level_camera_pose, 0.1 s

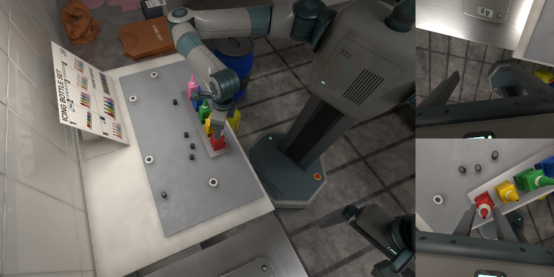R 56 744 452, 0 100 0, 26 0 97, 43. L 343 579 40, 0 100 0, -69 0 73, 128. Base. Camera 876, 2 87 49, 100 -2 0
R514686363500600500526500597043 L586645260500600500431500573128 B500500500

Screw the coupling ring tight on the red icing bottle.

R514686363500600500466500594043
